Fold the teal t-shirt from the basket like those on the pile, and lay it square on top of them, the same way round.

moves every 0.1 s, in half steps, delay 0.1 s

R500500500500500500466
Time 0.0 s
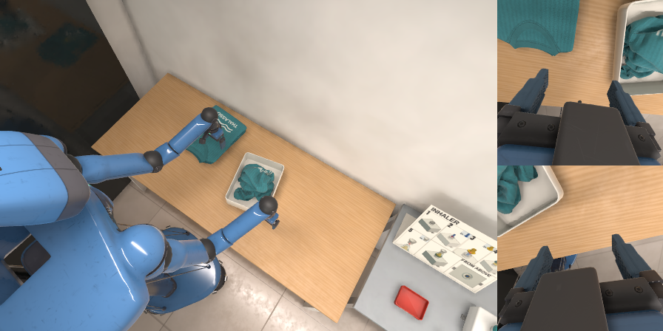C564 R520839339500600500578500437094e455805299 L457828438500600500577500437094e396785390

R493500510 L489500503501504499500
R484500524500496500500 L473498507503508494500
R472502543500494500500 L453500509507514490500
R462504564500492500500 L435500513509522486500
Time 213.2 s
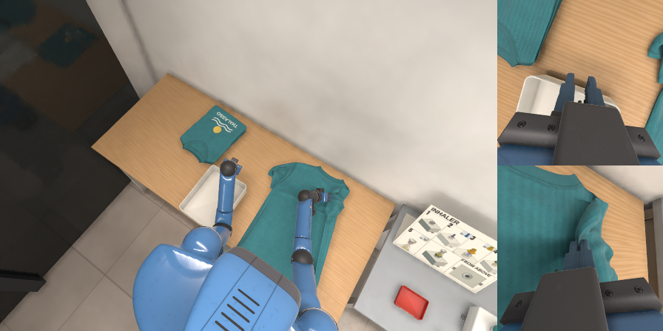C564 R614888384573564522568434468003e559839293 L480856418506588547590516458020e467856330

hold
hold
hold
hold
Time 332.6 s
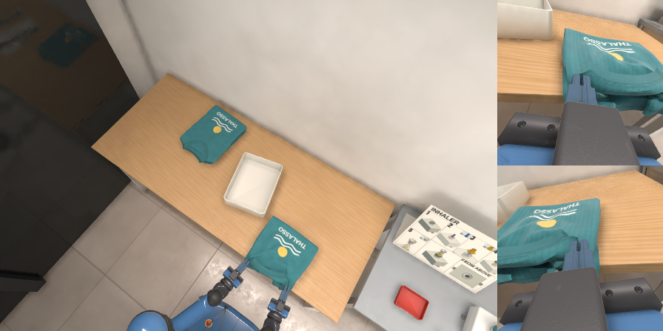C564 R547886268546517587589500454003e502877139 L499886298567517572573500432003e393876210

R498506497
R499502498 L499502498
R499498498 L499500498
R497496495 L497498495
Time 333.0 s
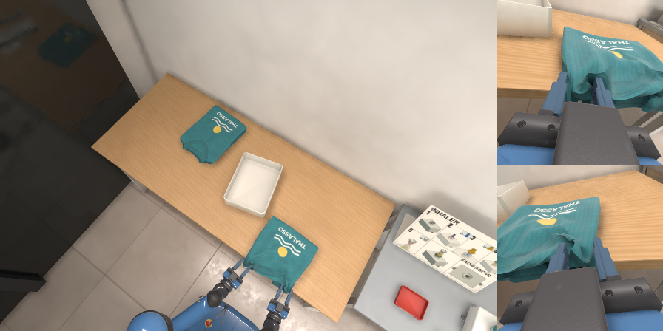C564 R546887267545517587589500454039e502876138 L498887297567517572573499432040e392875210

R489494483 L492494488
R482490473 L487492480
R474488465 L481490472
R469488458 L478490467
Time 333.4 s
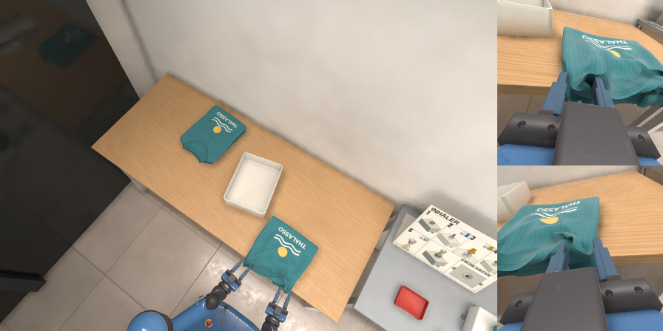C564 R543885263545517587589500454039e502875134 L496886294567517572573499432040e389874209

R473492456 L475490466
R476494461 L479494468
R486496476 L488498482
L497500495
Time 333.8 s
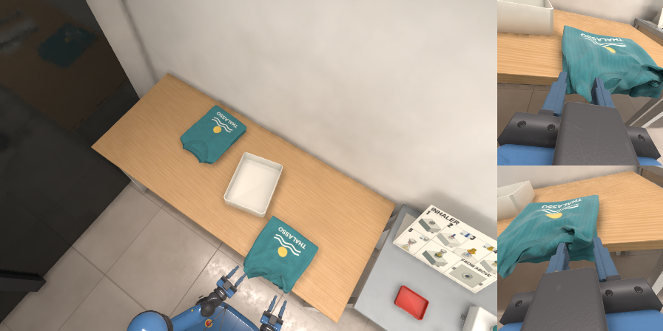C564 R537884254545517587589500454039e506870124 L491885286568517572573499432040e381870209

hold
hold
hold
hold
hold
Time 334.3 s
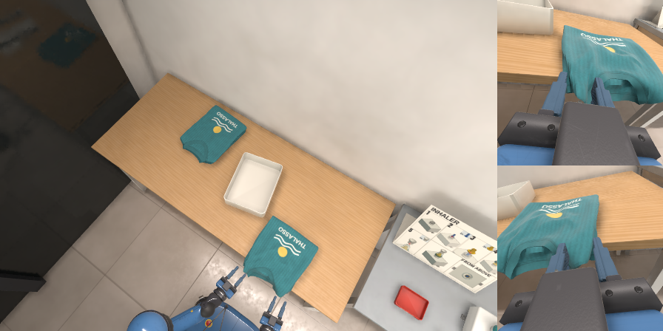C564 R537884254545517587589500454039e506870123 L491885286567517572573499432040e380870209

hold
hold
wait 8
R498500497497498492530 L498500497506500506530
R496502491494498484500 L494500494514500510500
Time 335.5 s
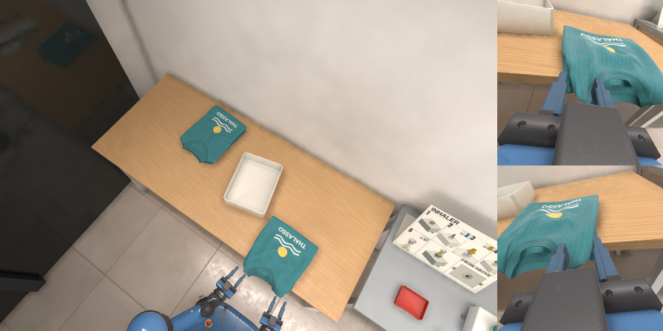C564 R537883254545517587589499454039e506870123 L491885286567517572573500432040e380870209

R494502487493498478500 L492500491520502515500
R494502484491498472500 L489502488523504520500
R494506484489496469500 L488504489524504522500
R493508486488496467500 L489506491527504523500
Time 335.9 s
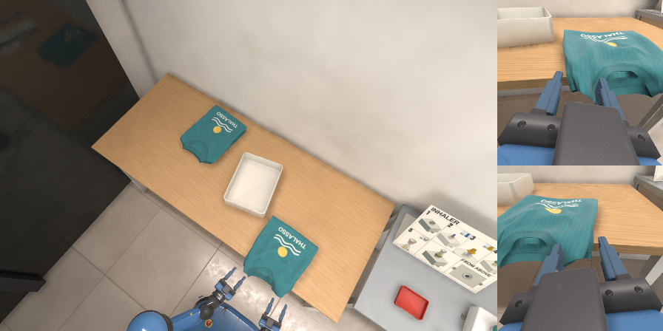C564 R536884251547514587588480457062e508868120 L489885284567514573570520432060e377869210

R493508486488496467500 L489508491527504523500
R495506489489496466500 L492508491526504521500
R496508491491496468500 L494508492526502521500
R496510493489498469500 L497508495527502523500
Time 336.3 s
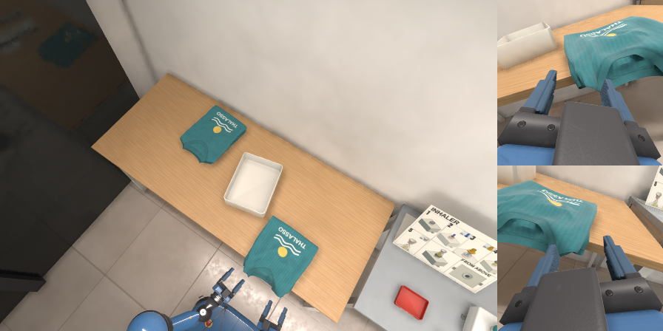C564 R535886248547510588581454462069e511867118 L487887282567510574563545437070e374867211

R498510497488500467500 L498508497527502523500
R499510498489500466500 L497508499526500521500
R499510498491502468500 L497510499526498521500
R499512498491504468500 L497510499526496521500
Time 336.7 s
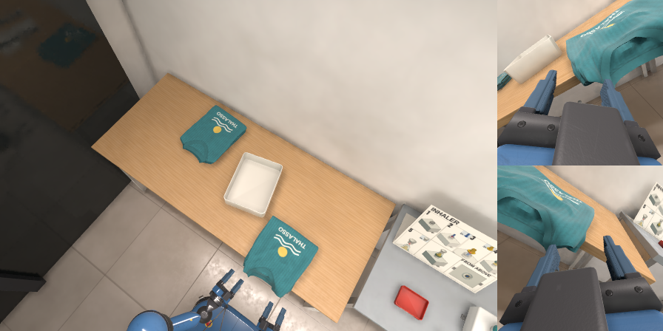C564 R534888247549506587566433468069e514867118 L486889282566506575553567448070e373867213

R499512498491502468500 L499512498528496520500
R499512498491502468500 L499512498528498520500
R499514498489504466500 L499512498527498523500
R499516498489504466500 L499514498527496523500
